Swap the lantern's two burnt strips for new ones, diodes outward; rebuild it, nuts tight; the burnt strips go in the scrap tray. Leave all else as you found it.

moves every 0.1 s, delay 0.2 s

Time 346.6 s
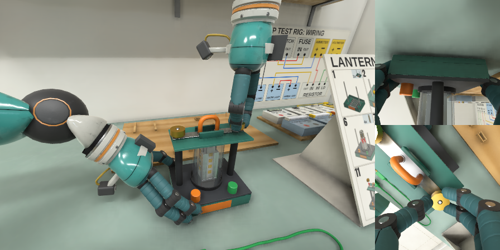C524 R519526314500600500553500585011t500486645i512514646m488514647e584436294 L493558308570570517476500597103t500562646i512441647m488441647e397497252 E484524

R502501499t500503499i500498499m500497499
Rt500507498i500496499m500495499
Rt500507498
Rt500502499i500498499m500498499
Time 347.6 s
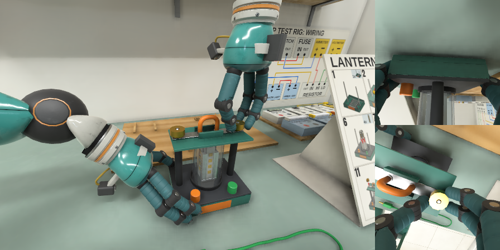C524 R519526314499600500577500564020t500481646i512519647m488518647e583435294 L493558308570570517476500597103t500562646i512441647m488441647e397497251 E484524

hold
hold
R500500500500496500500
R500499500500475500500
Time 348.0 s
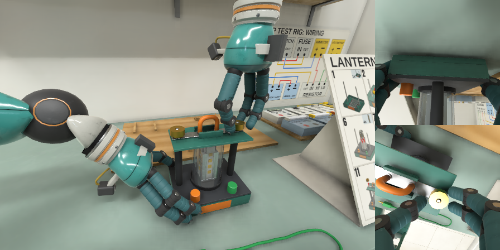C524 R519526314500600500577500564028t500477645i512522647m488522647e583435294 L493558308570570517476500597103t500562646i512441647m488441647e397497251 E484524

R500498500500453500500
R501498500500442500500e504506501
R501499500500440500500
R500500500500439500500
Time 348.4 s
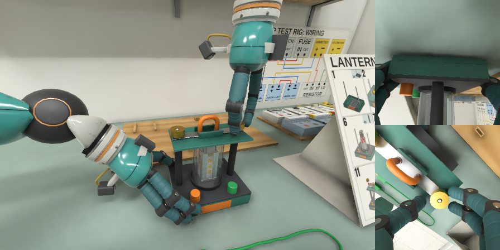C524 R519526314499600500540500591029t500476645i512522647m488522647e584436294 L493558308570570517476500597103t500562646i512441647m488441647e397497251 E484524

R500501500500440500500t500504500i500496500m500495500e503507502
R501502500500440500500t500505500i500495500m500494500
R501502500501443500500t500505500i500495500m500494500
R500501500500464500500t500505500i500495500m500499499
